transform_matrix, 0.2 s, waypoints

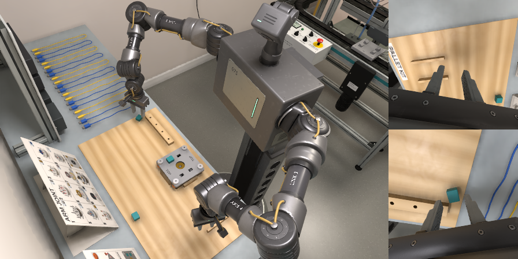R 385 -416 68, 0 0 -100, 53 -85 0, 44. L 408 263 156, 0 0 -100, 97 -24 0, 35. Base. Camera 715 571 1250, -35 -51 -79, -87 49 7
right matrix: 0.850 0.527 -0.002 0.385 0.527 -0.850 -0.003 -0.416 -0.004 0.002 -1.000 0.068; gripper: 0.044
left matrix: 0.236 0.972 -0.003 0.408 0.972 -0.236 -0.001 0.263 -0.001 -0.003 -1.000 0.156; gripper: 0.035
base: 0.000 0.000 0.000

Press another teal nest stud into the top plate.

right matrix: 0.850 0.527 -0.002 0.385 0.527 -0.850 -0.003 -0.416 -0.003 0.002 -1.000 0.059
left matrix: 0.236 0.972 -0.003 0.408 0.972 -0.236 0.000 0.262 -0.001 -0.003 -1.000 0.156
